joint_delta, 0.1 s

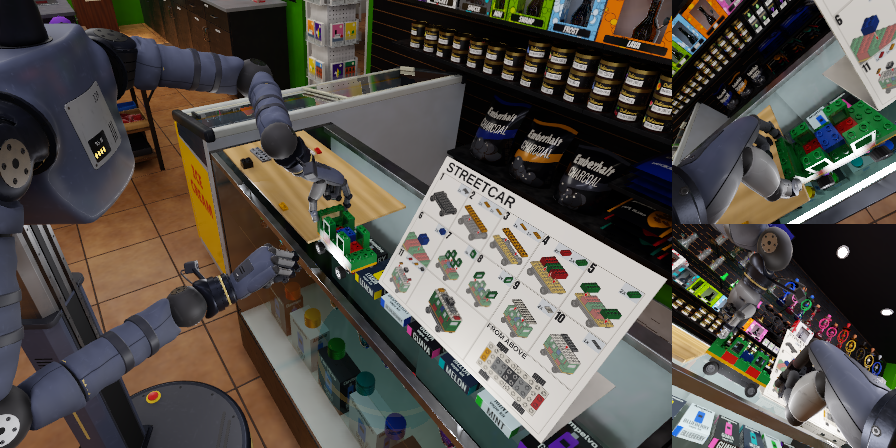R joints -2 35 -51 114 -93 -32 112, 451 -48 73, 78 37 -50, 45 21 87, 0, tips 21 43 81, 18 44 123, 6 43 74, -10 40 66, -22 39 60. L joints 70 35 -90 112 34 -94 106, 521 131 87, 2 -2 -100, -89 -46 0, 41, tips 15 -9 124, 15 -85 125, 6 -45 63, -10 -43 56, -22 -42 51. Torso joints 865. Base. Camera 511 -748 674, 2 82 -58, 100 -3 0

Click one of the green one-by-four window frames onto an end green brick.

R500500500500499500501500t500501499i500501500m500500500r500500500l500500500 L508502509508511489496503t500503500i500498500m500500500r500500500l500501500 B500500500
